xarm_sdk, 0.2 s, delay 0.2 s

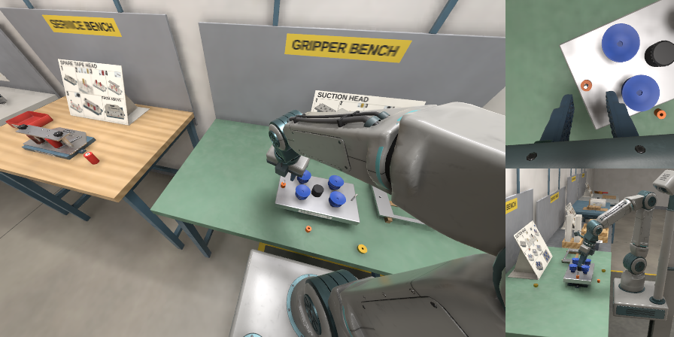R 370 149 156, 28 -9 -96, -31 -95 0, 36. Base. Head 14 49. Camera -1 169 589, 64 16 -75, 25 -97 0
arm.set_servo_cartesian([370.1, 148.6, 155.8, -179.8, -16.8, -18.4])
arm.set_gripper_position(277)
base.move(0.0, 0.0, 0.0)
head.move(14.4, 48.8)

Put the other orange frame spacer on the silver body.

arm.set_servo_cartesian([369.3, 149.1, 158.4, -180.0, -16.1, -17.3])
base.move(-0.5, 0.0, 0.0)
head.move(14.3, 48.8)
